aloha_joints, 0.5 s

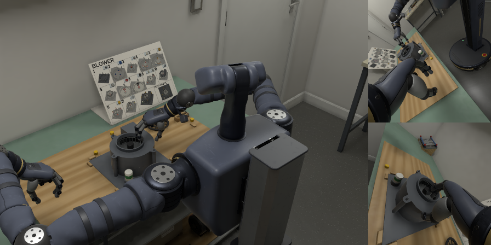R joints 86 43 -91 117 68 -39 20, 495 -10 134, 15 19 -97, 46 86 24, 51, tips 15 13 124, 24 79 125, 7 80 126, -10 43 57, -22 41 51. L joints 97 91 -88 96 128 -95 -82, 372 443 186, 0 0 -100, 3 100 0, 40, tips 15 -19 124, 24 -74 125, 6 -75 125, -10 -41 66, -22 -39 60. Torso joints 631. Base. Camera -538 649 1050, 64 -52 -57, -62 -79 2
[1.691, 1.592, -1.537, 1.683, 2.234, -1.658, -1.433, 0.42, 0.015, -0.019, 0.124, 0.024, -0.074, 0.125, 0.006, -0.075, 0.125, -0.010, -0.041, 0.066, -0.022, -0.039, 0.060, 1.497, 0.753, -1.591, 2.036, 1.178, -0.680, 0.348, 0.53, 0.015, 0.013, 0.124, 0.024, 0.079, 0.125, 0.007, 0.080, 0.126, -0.010, 0.043, 0.057, -0.022, 0.041, 0.051, 0.631, 0.000, 0.000, 0.000]

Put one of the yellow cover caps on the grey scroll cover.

[1.709, 1.587, -1.519, 1.677, 2.239, -1.686, -1.410, 0.42, 0.015, -0.019, 0.124, 0.024, -0.074, 0.125, 0.006, -0.075, 0.125, -0.010, -0.041, 0.065, -0.021, -0.039, 0.060, 1.648, 0.458, -1.587, 1.687, 1.387, -0.819, 0.327, 0.58, 0.015, 0.011, 0.124, 0.024, 0.083, 0.125, 0.007, 0.082, 0.125, -0.010, 0.040, 0.064, -0.021, 0.039, 0.057, 0.619, 0.000, 0.000, 0.000]
